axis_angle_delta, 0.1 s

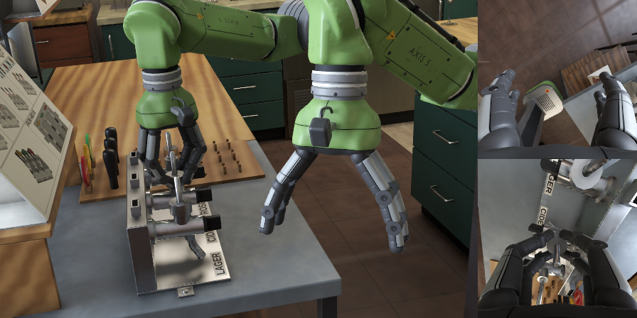R 587 43 123, 0 -1 -100, 94 35 0, 7, tips 19 -12 146, 18 11 146, -18 11 146, -18 -11 146. L 422 361 168, 11 16 -98, 84 -54 0, 126, tips 18 74 147, 18 -74 147, -18 -74 147, -18 74 147. Base. Camera 607 924 501, -13 -92 -38, -98 17 -7

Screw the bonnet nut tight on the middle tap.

right position: 0.0 0.0 0.1; rotation: 0.02 0.00 -1.00 25.5; gripper: 0.0; thumb: 0.0 0.1 -0.1; index: 0.0 -0.1 -0.1; middle: 0.0 -0.1 -0.1; ring: 0.0 0.1 -0.1
left position: 0.0 0.0 0.0; rotation: 0.78 -0.62 0.06 0.1
base: 0.0 0.0 0.0
